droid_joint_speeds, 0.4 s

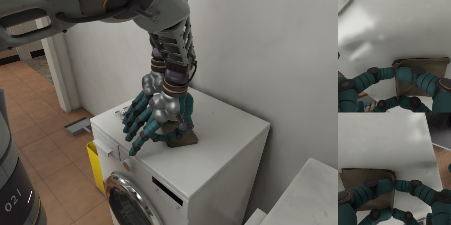R joints -22 80 24 80 -47 47 -126, 531 355 880, -13 10 -99, -94 -32 9, 0, tips 0 -17 208, 37 136 226, 0 11 211, -37 135 227. L joints 18 43 -22 110 9 25 148, 503 458 879, -6 -16 -99, 98 17 -8, 0, tips 0 17 208, 37 -139 225, 0 -11 211, -37 -138 225. Torso joints 236. Camera 540 -378 1506, 0 83 -56, 100 0 0

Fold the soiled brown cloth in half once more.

[0.00, -0.01, -0.03, 0.10, -0.03, -0.08, 0.06, 1.00, 0.000, 0.000, 0.000, 0.000, -0.002, 0.002, 0.000, 0.000, 0.000, 0.000, 0.000, 0.000, 0.02, 0.01, 0.00, 0.06, 0.01, -0.05, -0.03, 1.00, 0.000, 0.000, 0.000, 0.000, 0.007, 0.003, 0.000, 0.000, 0.000, 0.000, 0.005, 0.002, 0.000]
